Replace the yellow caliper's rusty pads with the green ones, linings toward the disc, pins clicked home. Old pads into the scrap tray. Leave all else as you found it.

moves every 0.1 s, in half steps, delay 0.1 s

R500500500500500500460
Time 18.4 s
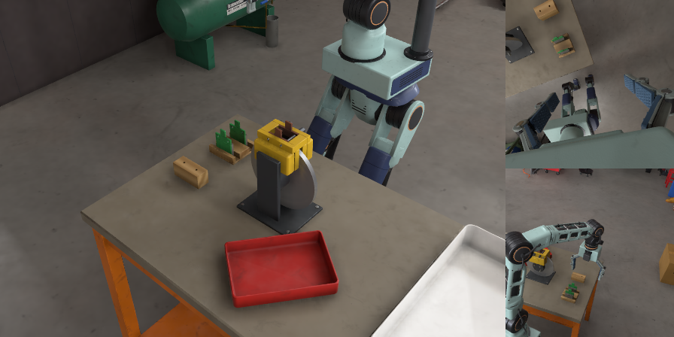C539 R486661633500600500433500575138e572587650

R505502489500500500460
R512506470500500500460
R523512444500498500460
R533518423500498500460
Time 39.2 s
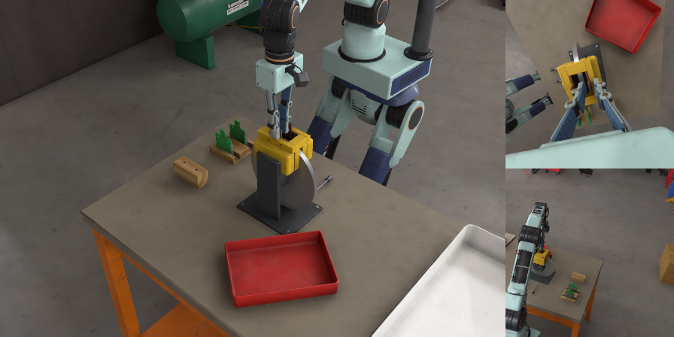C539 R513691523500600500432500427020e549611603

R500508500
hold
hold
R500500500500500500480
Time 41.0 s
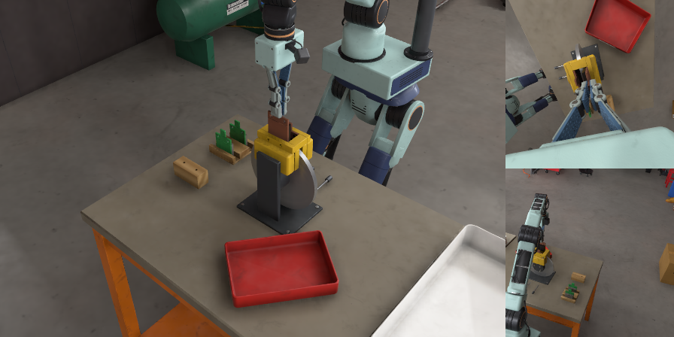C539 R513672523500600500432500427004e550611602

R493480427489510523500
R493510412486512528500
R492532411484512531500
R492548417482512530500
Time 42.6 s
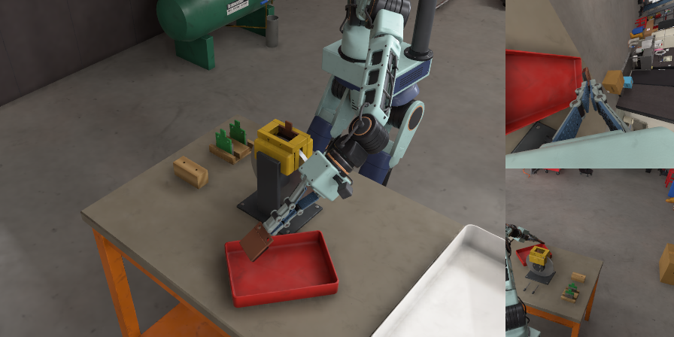C539 R508719467426559468447420473004e580646569

R498532482490502510500
R497514494494502506500
R500504500
hold
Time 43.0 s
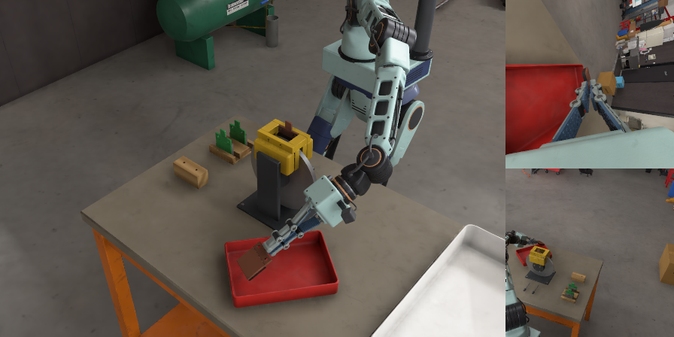C539 R507727463421550466454414480005e584659566

hold
hold
hold
hold
R501516501
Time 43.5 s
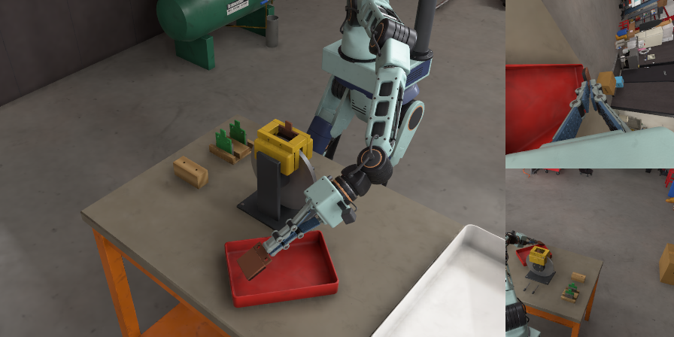C539 R507727463420550466454413480005e584659566

R501534504
R501548504
R503552503
R503546500
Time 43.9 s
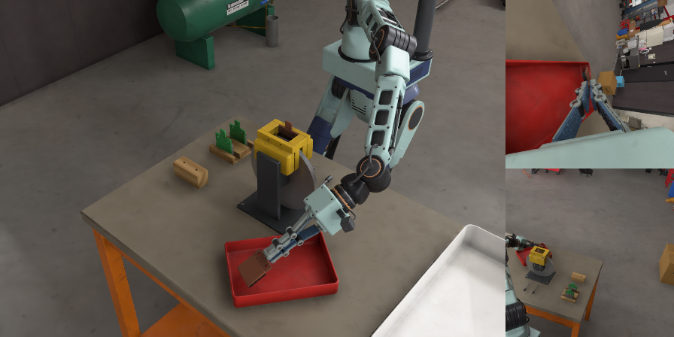C539 R508737464420550466454413480005e584666565

R501530499
R500518500
R501514501
hold
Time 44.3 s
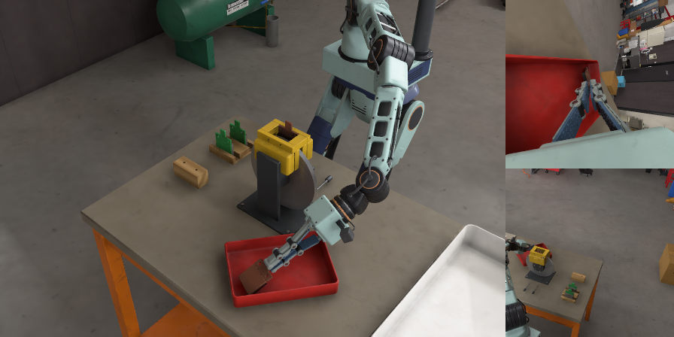C539 R508742464420550466454413481005e584670564

R500500500
hold
hold
R500500500500500500528
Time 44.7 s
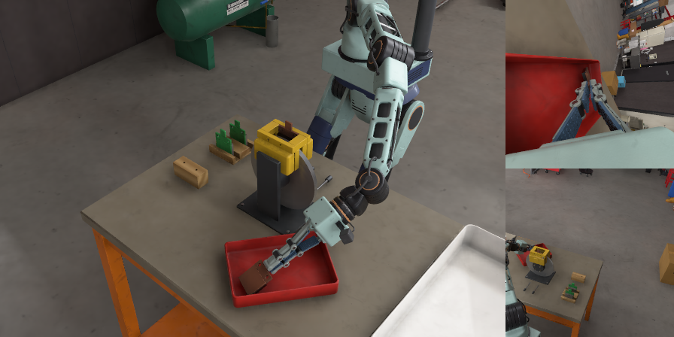C539 R508742464420550466454413480005e583670564

hold
hold
hold
hold
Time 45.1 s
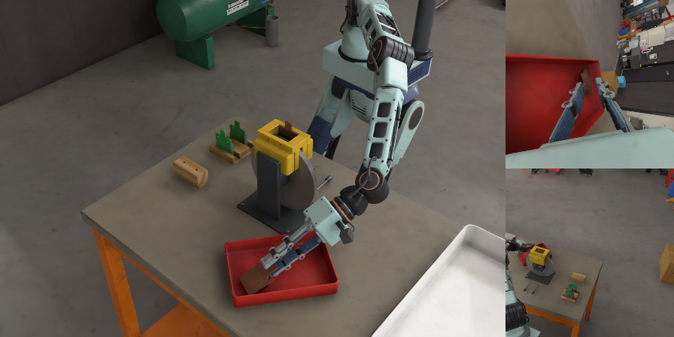C539 R508742463420550466454413481034e583670564

hold
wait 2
R513490507
R526478511
R528464511
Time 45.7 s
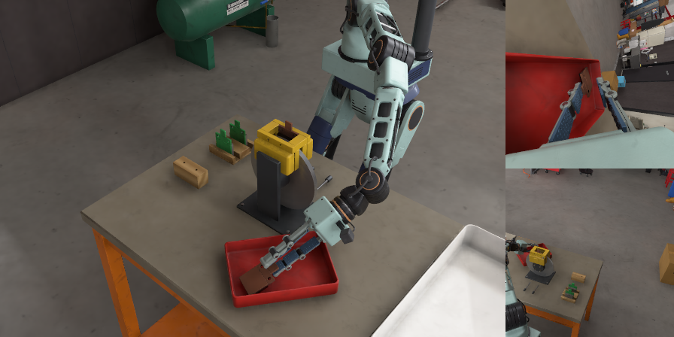C539 R510741464420550466454413480034e586666565

R523454511
R517432508
R513414510503500497506
R507406521508498491500
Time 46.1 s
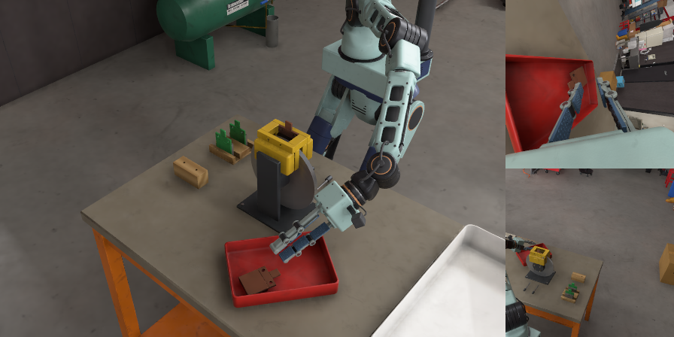C539 R514729466421550465454413480034e591653567

R505404535512494484500
R504412548517492477500
R502420555521492473500
R502426558525492471500
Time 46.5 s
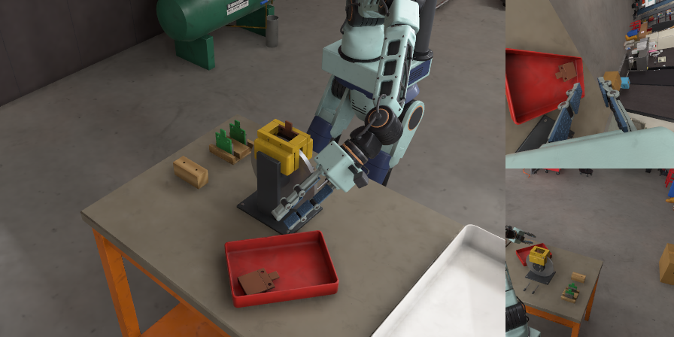C539 R516708475430563467445423469040e583628578

R504426559525490471500
R505426561524490470500
R504430562522490469500
R502438564522490469500
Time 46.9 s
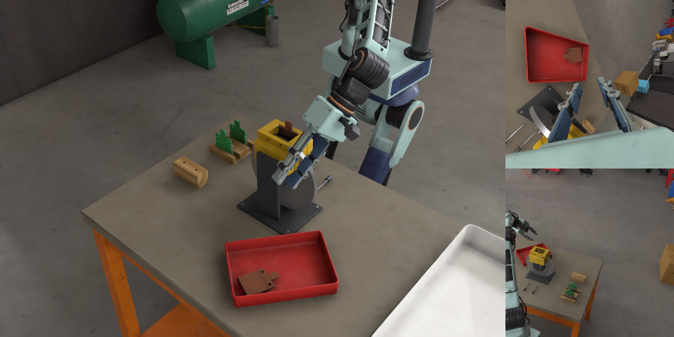C539 R516694487445579474434440454040e574616587

R502446569524488470500
R504456573522488471500
R504468579521488470500
R506486586519488469500
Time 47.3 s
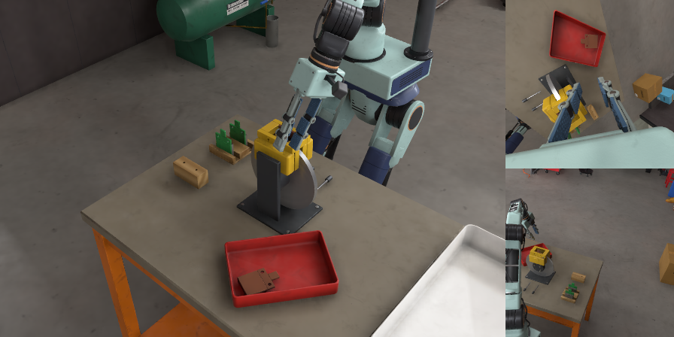C539 R518681504468594485429466439040e563608599

R504500590518488467500
R506506589517488469500
R505508581517490471500
R505506561512492479500
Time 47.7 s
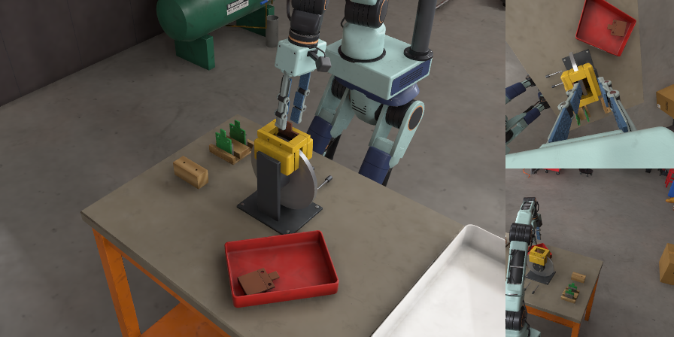C539 R519680523491599495430490429040e557603608

R501504542508494486500
R500502523
R500500506503500497500
hold
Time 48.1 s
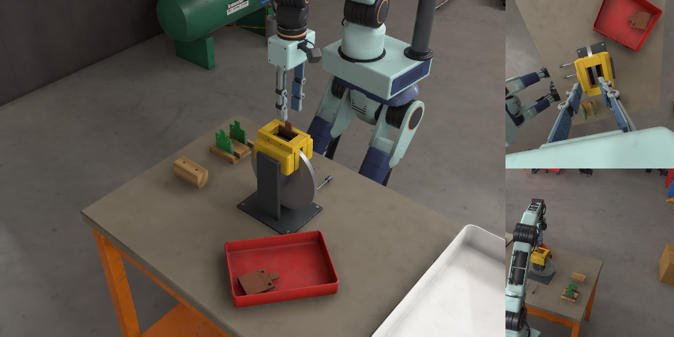C539 R519681531499600499432499426040e556602611

hold
hold
hold
hold
R500520500500500500480
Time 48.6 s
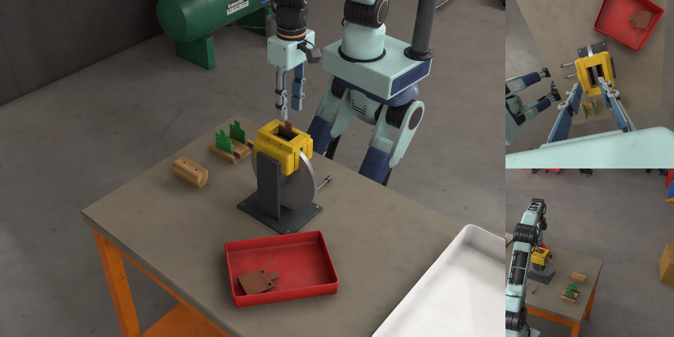C539 R519681530500600500432500426040e555603610

R499540501
R497546500
R499540501
R501530501
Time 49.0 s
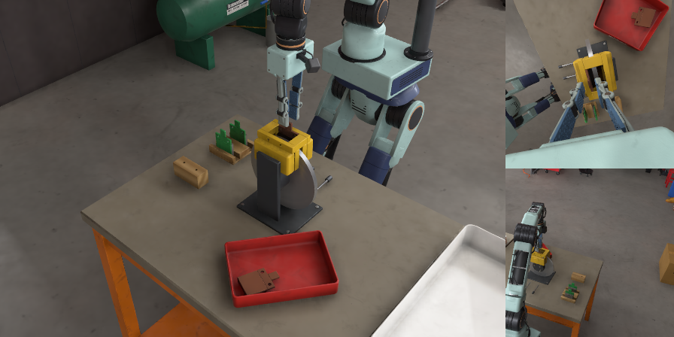C539 R519687530500600500432500426021e555604610

R500518500
hold
R500502500
R500500500500500500480
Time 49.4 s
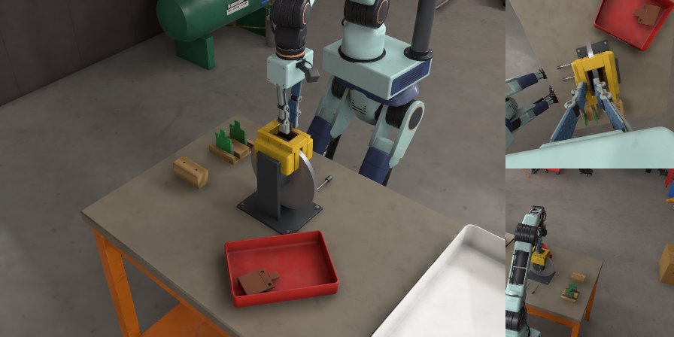C539 R519692531500600500432500427020e554604609

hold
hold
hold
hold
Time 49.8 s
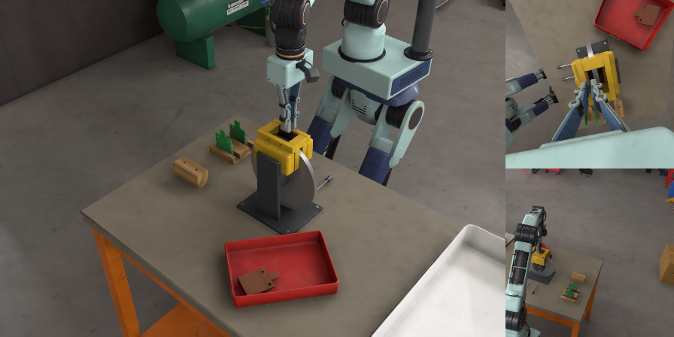C539 R519692531500600500432500427005e554604609

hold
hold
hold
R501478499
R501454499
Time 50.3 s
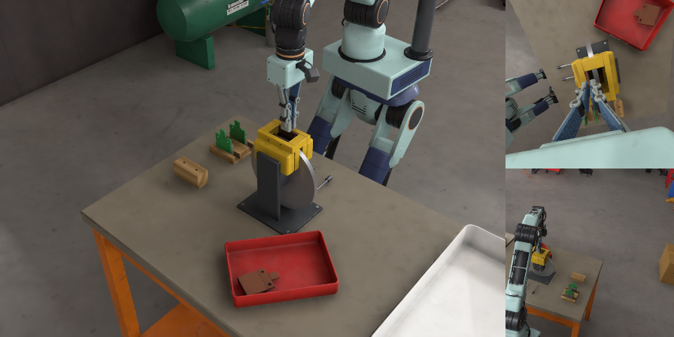C539 R519692531500600500432500427004e554604609

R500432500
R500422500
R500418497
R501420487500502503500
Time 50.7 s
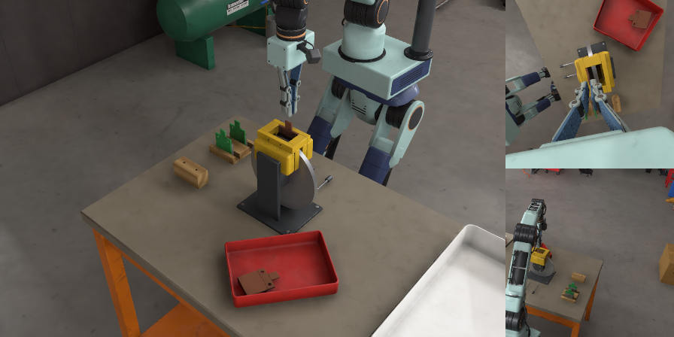C539 R519679530500600499432500426006e555603611

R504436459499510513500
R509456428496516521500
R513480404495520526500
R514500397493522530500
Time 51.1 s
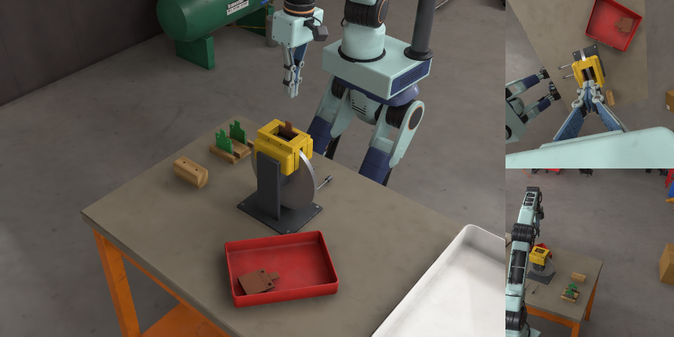C539 R521663520489599498427490432000e559609600

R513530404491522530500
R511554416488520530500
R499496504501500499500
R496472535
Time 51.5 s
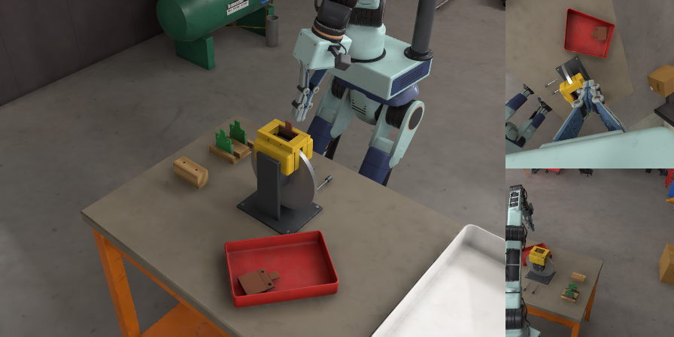C539 R524670502471596496421474444000e564616590

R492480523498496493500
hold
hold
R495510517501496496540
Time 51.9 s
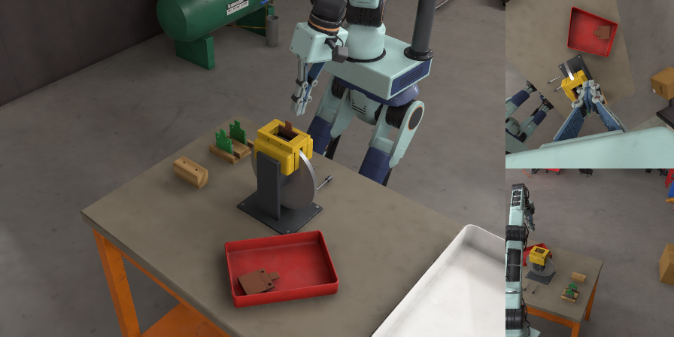C539 R523665506476597496422479441000e562615592

R493522535503492491500
R489534554503488486500
R490544571505484480500
R488546578505484477500
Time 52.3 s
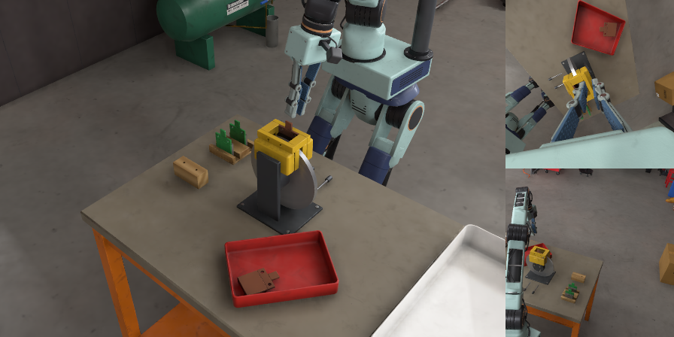C539 R521671516484599497425486435028e559607602

R490544571504484479500
R491534555504488484500
R496522535504492490500
R499512518503496494500
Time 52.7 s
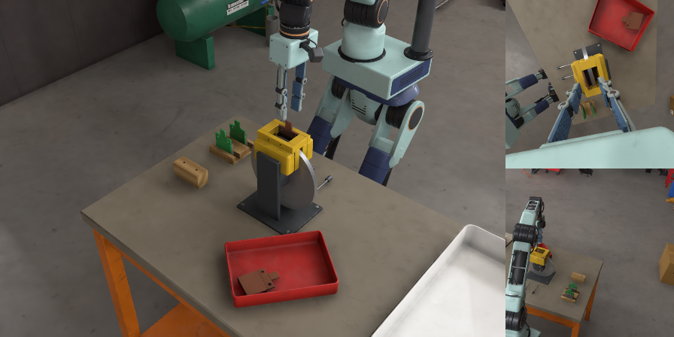C539 R519679528497600499431497428040e556603610

hold
hold
hold
hold
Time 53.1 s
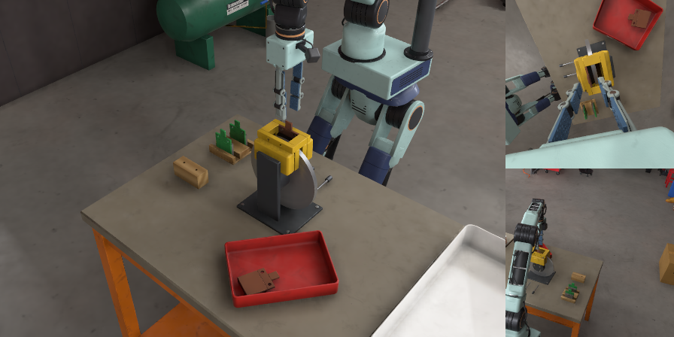C539 R519681531500600500432499427040e555603611

hold
hold
R501520499500500500480
R501540499
R501546499
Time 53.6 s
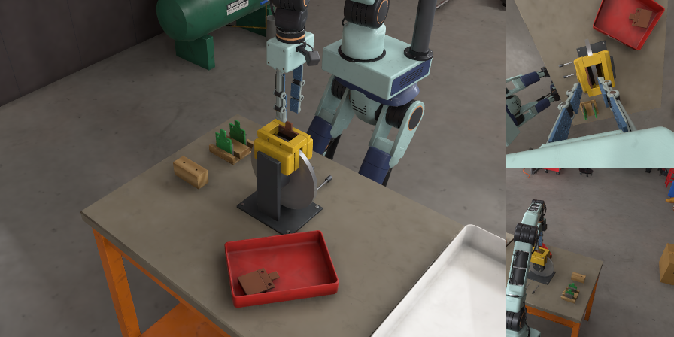C539 R519684531499600500432499427037e555603610

R503542500
R503530500
R500516500
R500508500
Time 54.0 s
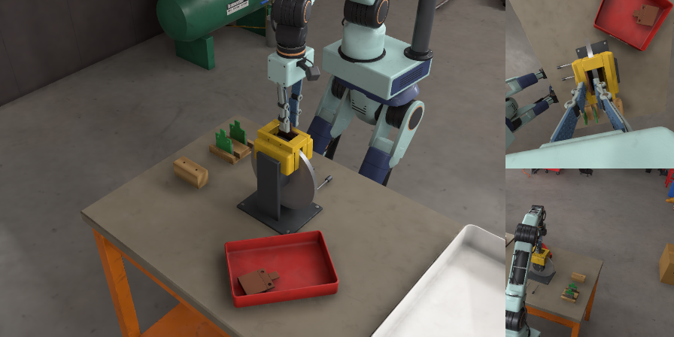C539 R519691530500600500432500427020e554604609

hold
hold
R500500500501500499480
hold
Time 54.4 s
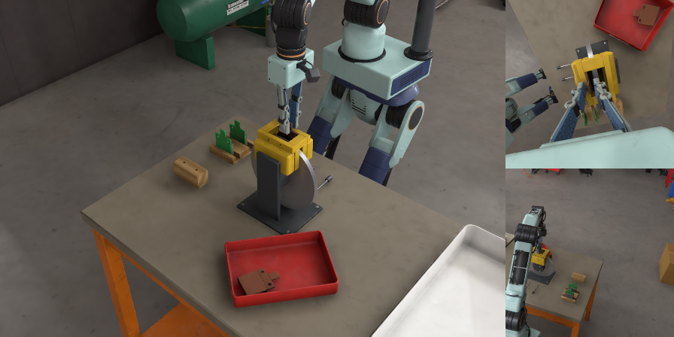C539 R519692530500600500432500427019e554604609

hold
hold
hold
R500498500
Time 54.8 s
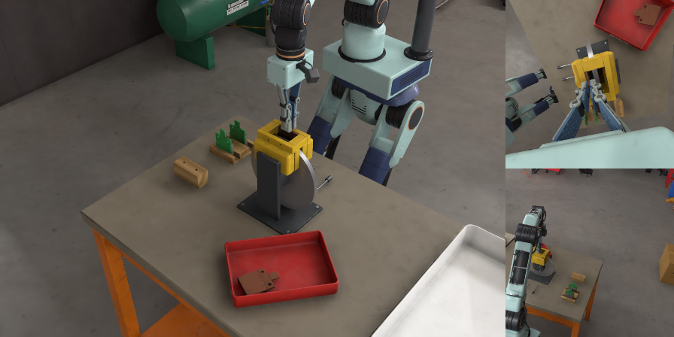C539 R519692530500600500432500427005e554604609

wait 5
R500496500
hold
hold
hold
R500478500
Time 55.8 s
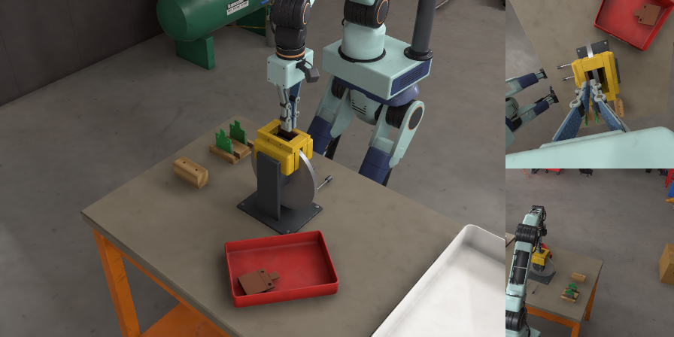C539 R519692530500600501432500427004e554604609

R500456500
R500438500
R500430500
R501426499
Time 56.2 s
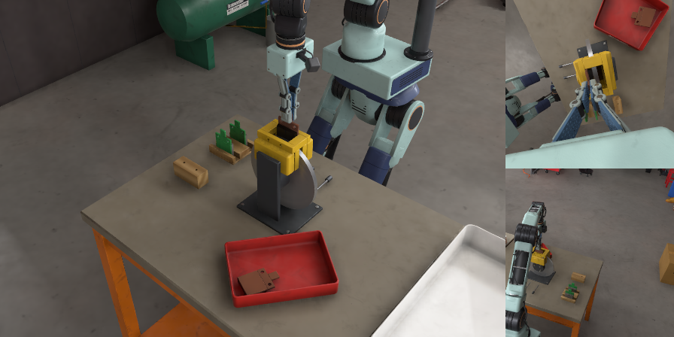C539 R519682530500600500432500427004e555603610

R503430491499502504500
R505442463497508511500
R509456433496514518500
R511474411495518526500
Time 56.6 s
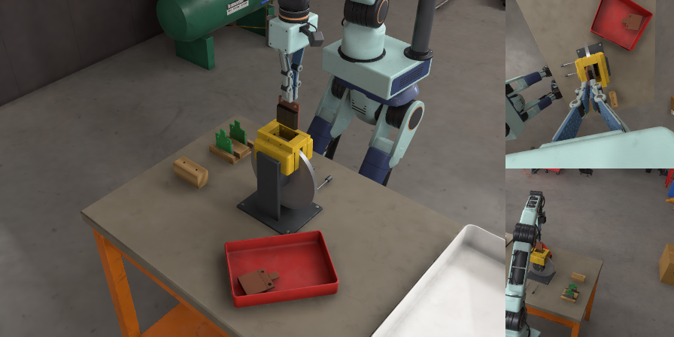C539 R520669527496600499430497429004e556604608

R513488401492520528500
R513514404489520528500
R511540414488520530500
R507564432485520530500
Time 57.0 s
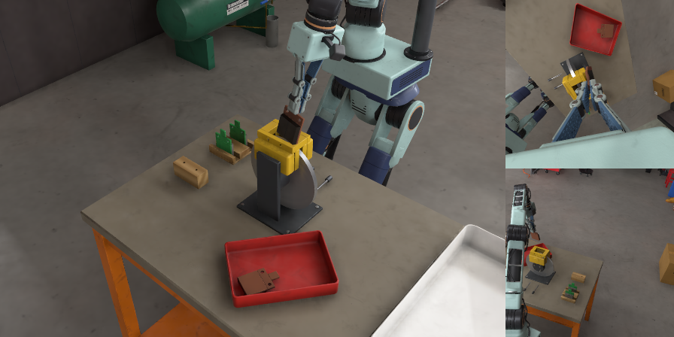C539 R522667507476597497423479440004e562614592

R505580449482520530500
R504592462481518529500
R504598465482518527500
R504600467482518527500
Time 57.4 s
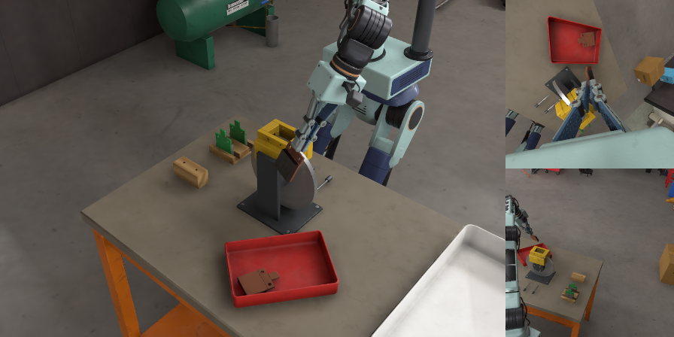C539 R524686493452587490423452459004e574619585

R502604469482518527500
R502602475482518527500
R501602476482518527500
R501596479485516524500
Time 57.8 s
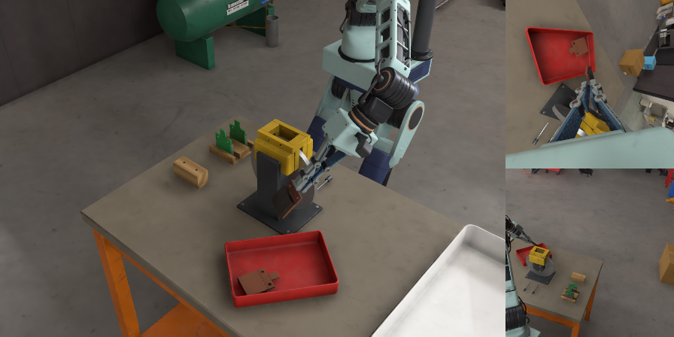C539 R525709486433573488430432477004e585632576

R501586482488514521500
R498562487489510517500
R500540492492506511500
R500518497497502506500
